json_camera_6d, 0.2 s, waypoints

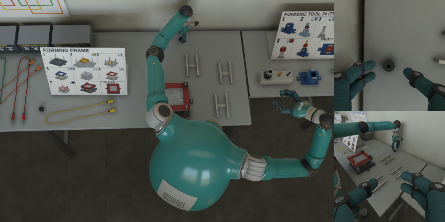R 526 -59 1592, -67 -44 60, 67 -71 23, 40, tips 0 -29 146, 12 28 146, -12 28 146. L 89 -440 1994, -4 33 94, 11 94 -32, 50, tips 0 34 145, 12 -33 146, -12 -33 146. Base. Camera 1784, 4 -33 -94
{"right": {"position": [0.526, -0.059, 1.592], "rotation": [-0.325, -0.554, -0.766, 0.668, -0.708, 0.229], "gripper": 0.040, "thumb": [0.000, -0.029, 0.146], "index": [0.012, 0.028, 0.146], "middle": [-0.012, 0.028, 0.146]}, "left": {"position": [0.089, -0.440, 1.994], "rotation": [0.993, -0.088, 0.074, 0.107, 0.940, -0.323], "gripper": 0.050, "thumb": [0.000, 0.034, 0.145], "index": [0.012, -0.033, 0.146], "middle": [-0.012, -0.033, 0.146]}, "base": [0.000, 0.000, 0.000]}

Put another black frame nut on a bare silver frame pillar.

{"right": {"position": [0.526, -0.059, 1.592], "rotation": [-0.325, -0.554, -0.766, 0.668, -0.708, 0.229], "gripper": 0.040, "thumb": [0.000, -0.029, 0.146], "index": [0.012, 0.028, 0.146], "middle": [-0.012, 0.028, 0.146]}, "left": {"position": [0.088, -0.435, 2.005], "rotation": [0.994, -0.079, 0.070, 0.097, 0.943, -0.319], "gripper": 0.050, "thumb": [0.000, 0.035, 0.145], "index": [0.012, -0.032, 0.146], "middle": [-0.012, -0.033, 0.146]}, "base": [0.000, 0.000, 0.000]}
